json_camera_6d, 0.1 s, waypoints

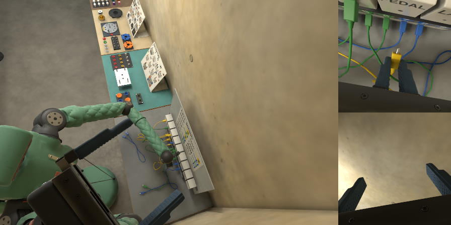R -27 68 246, 76 -54 36, 56 82 5, 110. L -1 395 1459, 6 42 91, 26 87 -42, 15. Base. Camera 2463, 10 -45 -89
{"right": {"position": [-0.027, 0.068, 0.246], "rotation": [0.325, -0.163, -0.932, 0.563, 0.824, 0.052], "gripper": 0.110}, "left": {"position": [-0.001, 0.395, 1.459], "rotation": [0.965, -0.256, 0.058, 0.256, 0.872, -0.417], "gripper": 0.015}, "base": [0.000, 0.000, 0.000]}

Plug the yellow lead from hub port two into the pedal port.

{"right": {"position": [-0.026, 0.070, 0.246], "rotation": [0.330, -0.168, -0.929, 0.559, 0.828, 0.049], "gripper": 0.110}, "left": {"position": [0.014, 0.389, 1.455], "rotation": [0.955, -0.267, 0.129, 0.297, 0.864, -0.407], "gripper": 0.008}, "base": [0.000, 0.000, 0.000]}
